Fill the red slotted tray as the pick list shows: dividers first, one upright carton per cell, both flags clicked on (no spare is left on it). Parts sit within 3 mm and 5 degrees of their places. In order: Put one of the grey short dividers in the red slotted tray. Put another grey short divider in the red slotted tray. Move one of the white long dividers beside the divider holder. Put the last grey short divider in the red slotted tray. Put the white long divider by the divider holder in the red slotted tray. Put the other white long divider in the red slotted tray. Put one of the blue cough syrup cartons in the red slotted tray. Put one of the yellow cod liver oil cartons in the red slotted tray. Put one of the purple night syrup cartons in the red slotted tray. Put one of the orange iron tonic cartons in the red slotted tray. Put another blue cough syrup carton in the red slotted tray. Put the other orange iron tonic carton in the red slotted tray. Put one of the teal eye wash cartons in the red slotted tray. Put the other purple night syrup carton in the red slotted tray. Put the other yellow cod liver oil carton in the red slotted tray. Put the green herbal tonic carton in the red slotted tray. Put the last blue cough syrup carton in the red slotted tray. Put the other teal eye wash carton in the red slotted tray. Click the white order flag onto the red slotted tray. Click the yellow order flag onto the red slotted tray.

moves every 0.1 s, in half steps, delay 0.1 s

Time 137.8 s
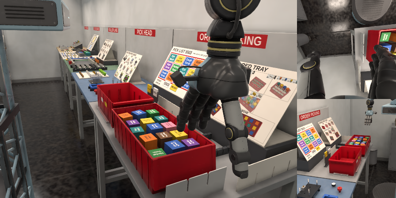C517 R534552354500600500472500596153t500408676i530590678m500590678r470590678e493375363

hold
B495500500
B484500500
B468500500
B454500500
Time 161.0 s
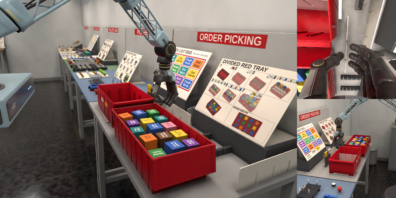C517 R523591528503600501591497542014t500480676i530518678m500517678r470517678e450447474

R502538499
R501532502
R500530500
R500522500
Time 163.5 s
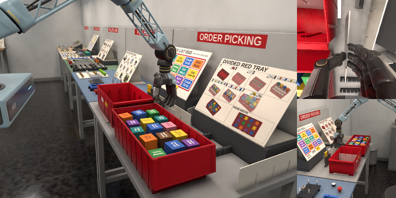C517 R523593528503600501591497542000t500489675i530510678m500510678r470510678e451450475

R500408500
R502400499
R499400502501498502500
R484404510501484502500
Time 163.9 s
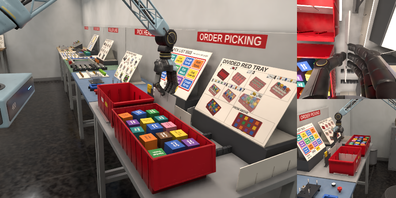C517 R523574528503600501591497542000t500489675i530510678m500510678r470510678e446440471

R464416520501468502500
R431444537502452499500e462458489
R407472554502442499500
R393494564502436499500
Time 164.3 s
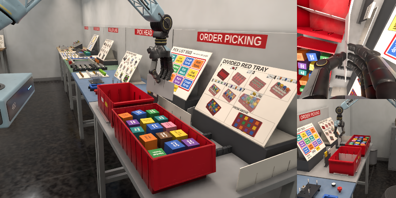C517 R514560533502600503578496563000t500489675i530510678m500510678r470510678e440431466

R395500563502436501500
R394502561504436501500
R393500564504434499500
R391500566503434497500
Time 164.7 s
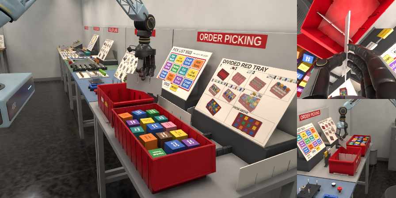C517 R490560548501600506537494593000t500489675i530510678m500510678r470510678e432426467

R393502564504436499500
R400502560506438498500
R409504553506442498500
R432510541503456497500
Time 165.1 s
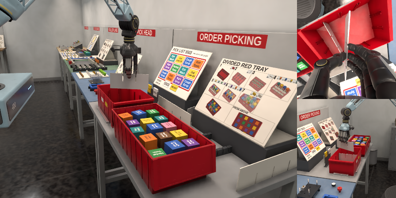C517 R471560559500600508499492600000t500489675i530510678m500510678r470510678e429425468

R459518523502470499500
R484516508502484499500
hold
R499498498
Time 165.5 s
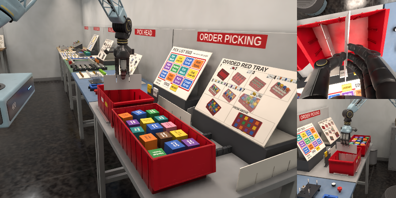C517 R464563564500600510479490597000t500489675i530510678m500510678r470510678e429426470

hold
hold
R502512501501500502500
R501524502501498502500
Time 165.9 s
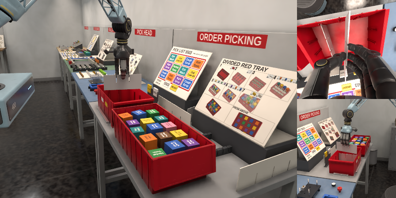C517 R464564564499599510480490597000t500489675i530510678m500510678r470510678e429426470

R501536502501488502500
R500536500500476500500
R499532498500470500500
R502528499500470500500
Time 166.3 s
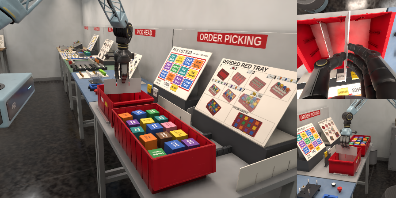C517 R464571564497599510467490594000t500489675i530510678m500510678r470510678e433431472

R500524500502480499500t500522489m500487495r500487494
R500520500
R500514500
R499514498
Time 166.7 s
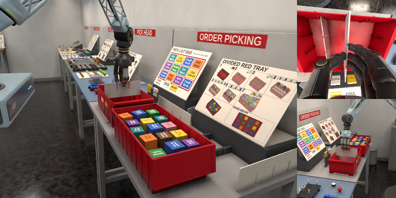C517 R464575564497599510458489590000t500489675i530510678m500510678r470510678e436433472

hold
hold
hold
R500500500
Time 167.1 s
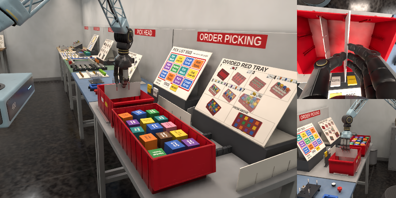C517 R464576564497599510459489590000t500489675i530510678m500510678r470510678e436434473

hold
R500504500498500501500
R502512499498498501500
R502524499
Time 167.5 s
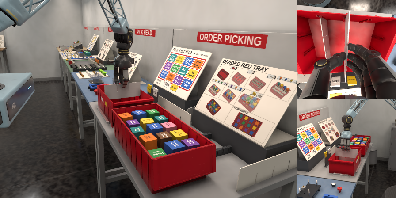C517 R464577564496599509458490590000t500489675i530510678m500510678r470510678e437434474

R501534498
R498542499
R498554501
R498562501
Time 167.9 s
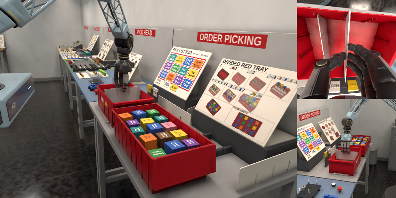C517 R464586564496600509458490590000t500489675i530510678m500510678r470510678e439439477

R500564500
R499556498
R499542498
R500528500
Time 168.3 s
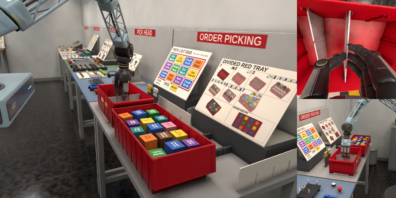C517 R464597564496600509458490590000t500489675i530510678m500510678r470510678e441444480

R500522500
R500518500
hold
hold
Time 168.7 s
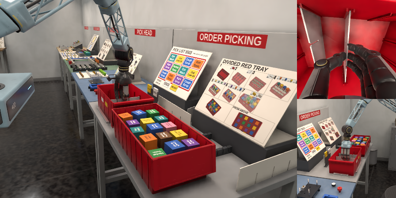C517 R464600564496599509458490590000t500489675i530510678m500510678r470510677e442447482

hold
R500504500
R500502500t500517492i500490496m500490496r500490496
Rt500506498i500497499m500497499r500497499
Rt500499500i500501500m500501500r500501500
hold
Rt500499500i500501500m500501500r500501500
hold
Rt500497500i500503500m500503500r500503500
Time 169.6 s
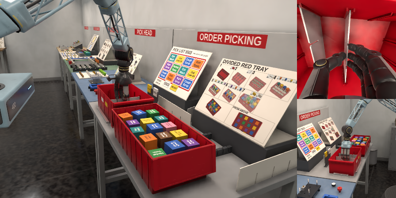C517 R464600564496599509458490590001t500487676i530512678m500512678r470512678e442447482

Rt500492500i500507500m500507500r500507500
Rt500490500i500507500m500507500r500508500
Rt500493500r500505500
Rt500497500
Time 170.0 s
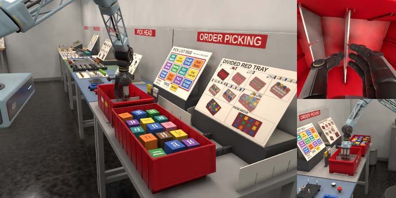C517 R464600564496600509458490590016t500479676i530518678m500518678r470519678e442447482

hold
R500496500
R499476498
R503452497500502500500
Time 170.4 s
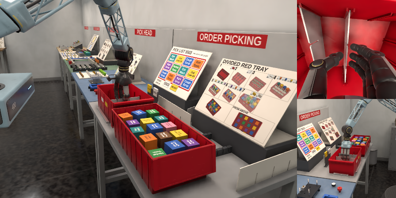C517 R464600564496600509458490590017t500478676i530519678m500519678r470519678e442447482

R512428497500516500500
R525420493498532501500r500501500
R557428487496550501500
R590444480498562499500
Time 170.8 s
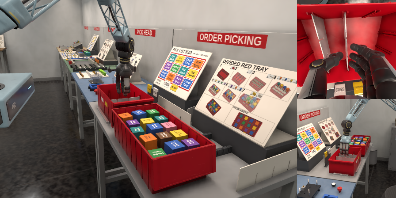C517 R467586563498600509471490595018t500478676i530519678m500519678r470519678e438440478

R615464474498570499500
R623478471499570498500
R625492471499570498500
R627500472501568498500
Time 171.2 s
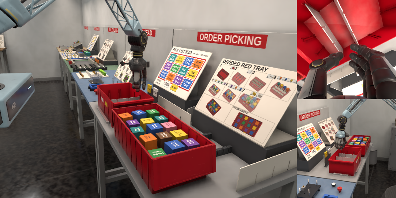C517 R490579558502600508519492598018t500478676i530519678m500519678r470520678e438438476

R625502473501568498500
R625500473503570497500
R625498473505570495500
R623502471505568495500
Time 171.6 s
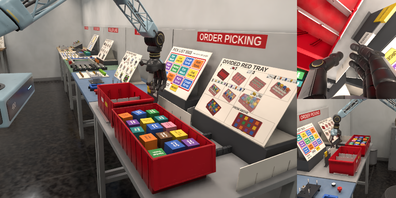C517 R515579553507600507562490578018t500478676i530519678m500519678r470520678e444445478

R609522475505566495500
R592544482505560497500
R554556492505538497500
R520552499
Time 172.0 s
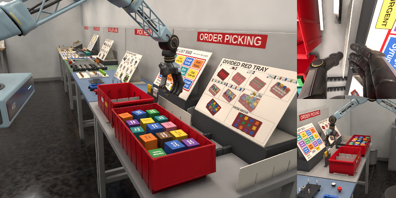C517 R537586548512599506590487541018t500478676i530519678m500519678r470520678e451458482

R498530501
R496512501
hold
hold
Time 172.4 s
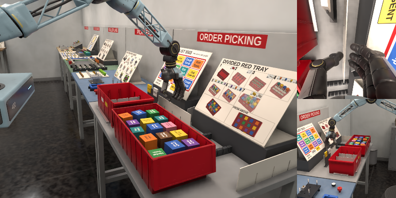C517 R537590549513599506590485541018t500478676i530519678m500519678r470520678e452460483

hold
R499516498
R501532498
R501542496e504524514
R501536498e501520512
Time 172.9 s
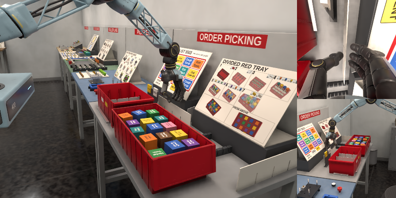C517 R537594548513599506590485541018t500478676i530519678m500519678r470520678e452463484

R498530499e503518510
R500528500e505516505
R500518500e503512505
Re502504501
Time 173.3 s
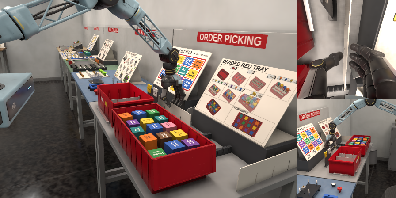C517 R537601548513599506590485541018t500478676i530519678m500519678r470520678e453466485

hold
Rt500502500i500498500m500498500r500498500
Rt500505500i500495500m500494500r500495500
Rt500505500i500495500
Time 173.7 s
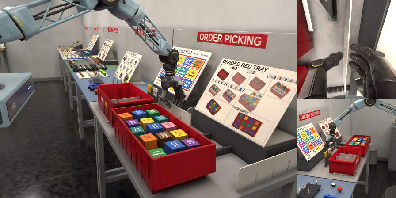C517 R537601548513599506590485541017t500479676i530519678m500519678r470520678e453466485

Rt500505500i500495500m500494500r500495500
Rt500505500i500494500m500494500r500495500
Rt500505500i500495500m500494500r500495500
Rt500505500i500494500m500494500r500495500
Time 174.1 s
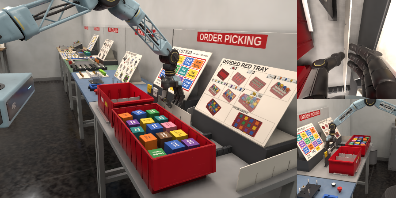C517 R537601548513599506590485541003t500485676i530512678m500511679r470513678e453466485

Rt500502500m500498500r500495500
Rt500505498i500497499m500496498r500498499
Rt500514493i500494496m500492496r500495497
Rt500522488i500489494m500488494r500491495
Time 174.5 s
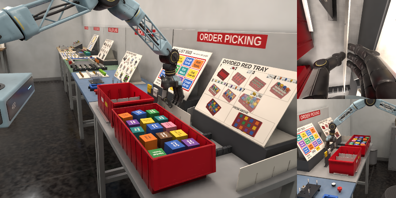C517 R537601548513599507590485541000t500486676i530509679m500509679r470509678e453466485

Rt500524487i500488494m500487494r500489495
R500496500m500486494
R500488500
R501476498
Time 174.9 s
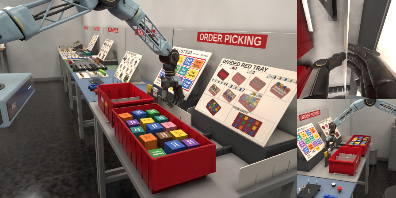C517 R537601548513599506590485541000t500488675i530508677m500508678r470509677e453466485

R501472498
R499474498
R500484500
hold
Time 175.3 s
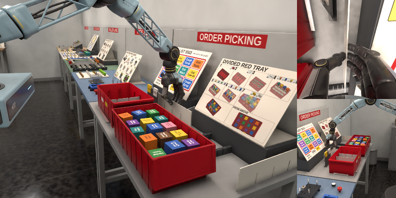C517 R537596548513599507590485541000t500488675i530508677m500508678r470509677e452463484

R500498500
hold
hold
hold
R505480486
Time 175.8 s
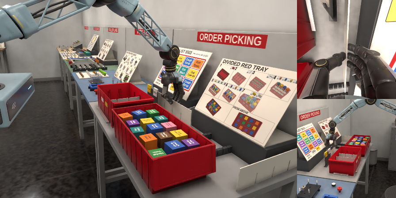C517 R537595548513599507590485541000t500488675i530508677m500508678r470509677e452463484

R510464468
R525460431
R536474401499500502500
R547488380
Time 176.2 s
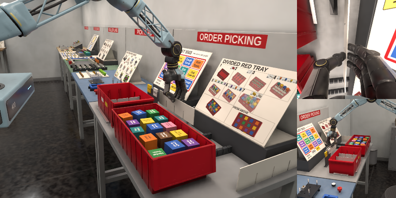C517 R540590539514599506590485541000t500488675i530508677m500508678r470509677e452458480

R547494374
R546496368
R544496368499502502500
R544500370
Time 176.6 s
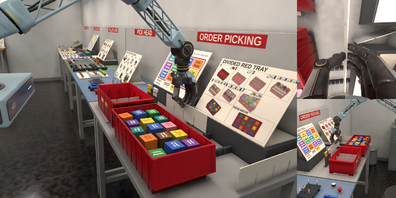C517 R549589514513599506590486541000t500488675i530508677m500508678r470509677e459451467

R543502375
R543500375
R543498375501500502500
R541498375
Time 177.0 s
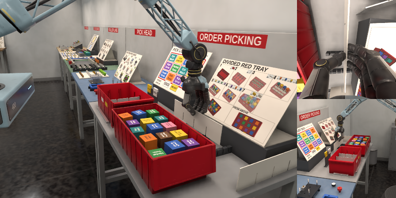C517 R558589488512599506590487541000t500488675i530508677m500508678r470509677e465448453

R537498381
R527498408
R518500437498502501500
R511502470
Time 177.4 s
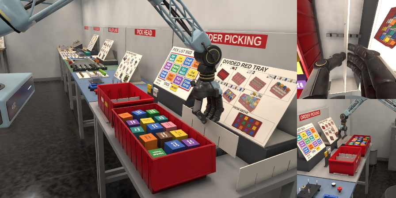C517 R565588467511599506591487541000t500488675i530508677m500508678r470509677e471447439

hold
hold
hold
hold
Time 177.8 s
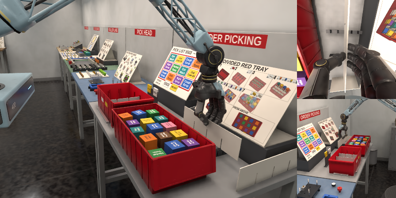C517 R566589465511599505591488540000t500488675i530508677m500508678r470509677e471448437

R502506499500498500500
R502514501
R502520501
R502518501
R502516499
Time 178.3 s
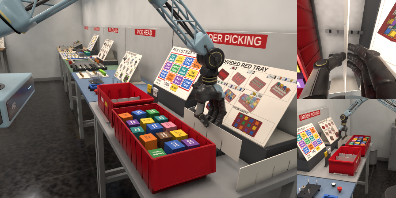C517 R566591465511599505591488541000t500488675i530508677m500508678r470509677e472449437

R500516500
R500518500
R500514500
R499508498
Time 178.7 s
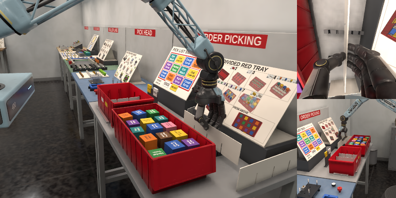C517 R566595465511599505591488541000t500488675i530508677m500508678r470509677e474451438

hold
hold
hold
R500508500
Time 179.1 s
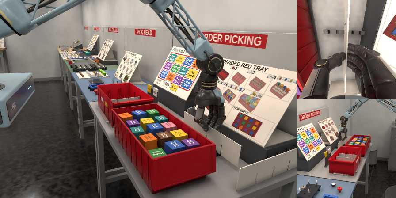C517 R566596465511599505591488541000t500488675i530508677m500508678r470509677e474452438

R502514499
R502520499
R502516499i500490496m500485493
R499510498
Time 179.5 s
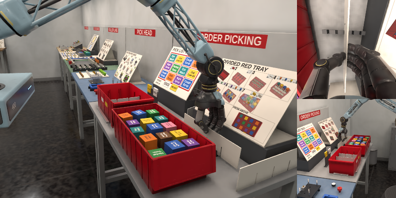C517 R567599465510599505591488541000t500488675i530508677m500508678r470509677e476454438

hold
hold
R500498500
R500496500t500517492i500492497m500489495r500492497
Rt500506498i500497499m500496499r500497499
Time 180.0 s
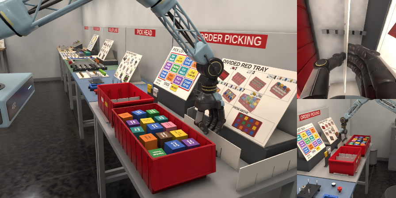C517 R567600465511599505591488541000t500488675i530508678m500508678r470509677e476454438

Rt500499500i500501500m500501500r500501500
hold
Ri500501500r500501500
Rt500500499m500501499
Rt500498499i500503499m500503499r500503499
Rt500493500i500508500m500509500r500507500
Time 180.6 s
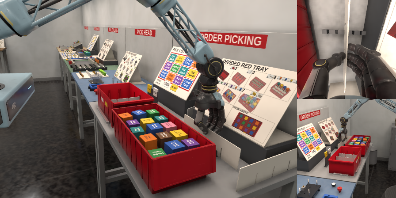C517 R567599465511599505591488541002t500486676i530510678m500511678r470511678e475454438

Rt500491500i500508500m500509500r500507500
Rt500494501
Rt500498500m500502500
Rr500502500
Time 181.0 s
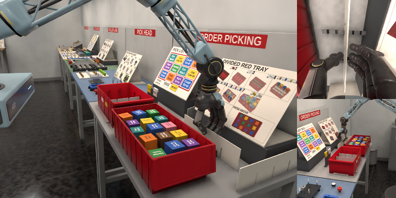C517 R567599465511599505591488541018t500479676i530518678m500519678r470518678e475454438

R500496500
R499478498
R499456498
R499436498499504498500
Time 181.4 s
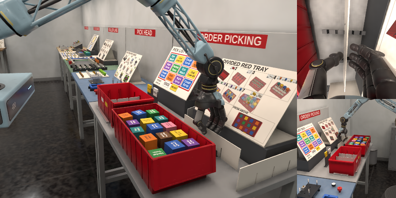C517 R567597465511599505591488541017t500479676i530518678m500519678r470519678e474452437

R497432505499512496500
R493442529499528490500
R489458553498542486500r500499500
R485478568499550482500t500502500i500499500m500499500r500499500
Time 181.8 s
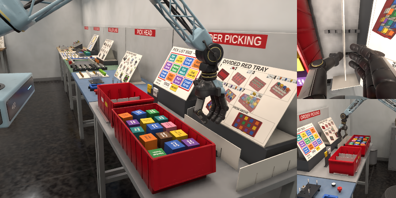C517 R566584467516599504594484529017t500479675i530519678m500519678r470519678e466444444

R487488574499550480500t500501500i500500501e445492595
R484498573501550479500t500501500i500499500e451500588
R485502574503548479500e452508585
R482504573505548478500e448512586
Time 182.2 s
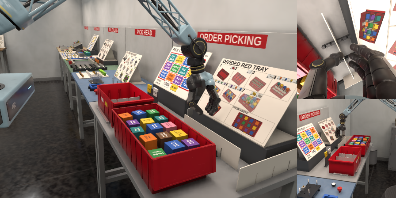C517 R564582480527596497596473499015t500480675i530518678m500518678r470518678e458443457

R482502573506548476500e445516589
R482498573508546475500e441518588
R483498575510546475500e439526591
R483502575509544473500e437534591
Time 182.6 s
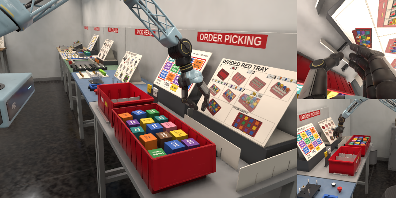C517 R561582496541591490583458463015t500480675i530518678m500518678r470518678e445447478

R485504574511544472500e435542592
R485504574513544472500e428550596
R485504574515544471500e418564603
R482506581514536474500e422570595
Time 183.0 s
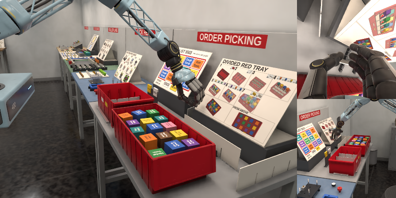C517 R558582509551584484562451439015t500480675i530518678m500518678r470518678e436453491

R480510588509524481500e437568575
R482522590503512489500e461564554
R484540589e480570543
R489550575499500498500
